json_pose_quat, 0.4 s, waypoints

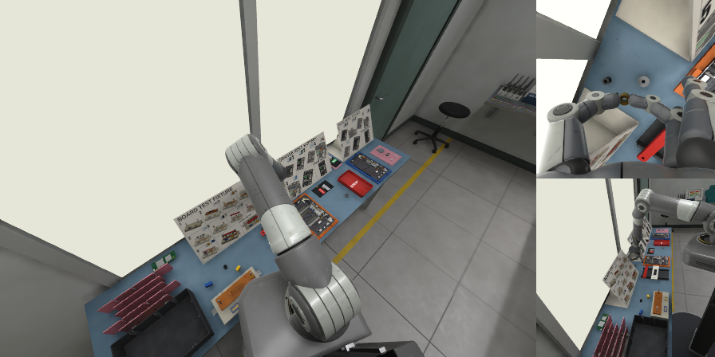R 685 -78 95, 25 4 -97, -62 -76 -20, 11, tips 0 -20 158, 30 100 175, 0 14 160, -30 101 174. Base. Camera 14 134 1061, 62 -19 -76, -29 -96 0
{"arm": {"position": [0.685, -0.078, 0.095], "rotation": [0.065, -0.930, 0.343, -0.111], "gripper": 0.011, "thumb": [0.000, -0.020, 0.158], "index": [0.030, 0.100, 0.175], "middle": [0.000, 0.014, 0.160], "ring": [-0.030, 0.101, 0.174]}, "base": [0.000, 0.000, 0.000]}

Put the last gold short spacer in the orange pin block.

{"arm": {"position": [0.581, -0.043, 0.131], "rotation": [0.069, -0.965, 0.141, -0.210], "gripper": 0.000, "thumb": [0.000, -0.015, 0.155], "index": [0.030, 0.100, 0.174], "middle": [0.000, 0.006, 0.156]}, "base": [0.000, 0.000, 0.001]}
